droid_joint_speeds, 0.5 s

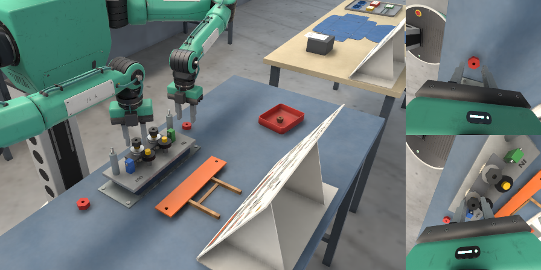R joints 87 31 -90 119 86 -89 134, 462 -68 116, 1 0 -100, 73 69 1, 35. L joints 86 51 -102 128 78 -80 -1, 432 196 47, 1 0 -100, 98 19 1, 42. Torso joints 638. Base. Camera 1102 -624 713, -48 66 -57, 81 59 -1

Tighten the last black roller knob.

[0.08, -0.01, -0.06, 0.00, 0.05, 0.04, -2.02, 0.68, 0.02, 0.00, 0.01, 0.01, 0.03, -0.02, 0.00, 0.62, -0.012, 0.000, 0.000, 0.000]
